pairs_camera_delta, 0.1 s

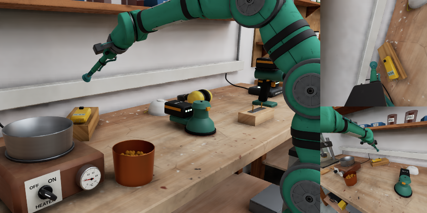R -267 -102 1046, -61 42 67, 65 75 12, 40. Camera 1276, 1 -97 -25

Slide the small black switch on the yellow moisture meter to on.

position x=+11 y=-10 z=-13 rotation rx=-0.3 ry=+0.1 rz=-0.3
